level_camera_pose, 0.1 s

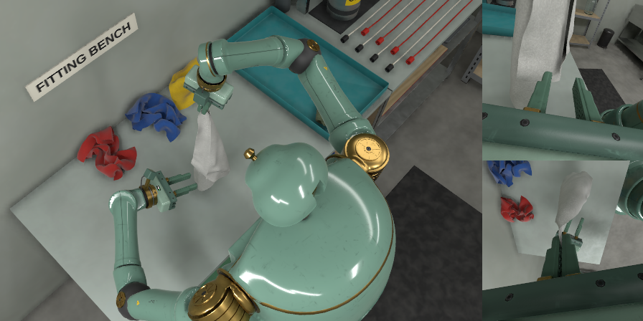R -91 1066 760, -19 98 6, 86 20 -47, 2. L -146 1359 697, 83 28 48, 50 0 -87, 31. Base. Camera 2330, 1 87 49, 100 -1 0
R477767440481598506586520453002 L464840424583528548550500413031 B500500500

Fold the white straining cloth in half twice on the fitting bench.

R477766440480598506586520453000 L466841426
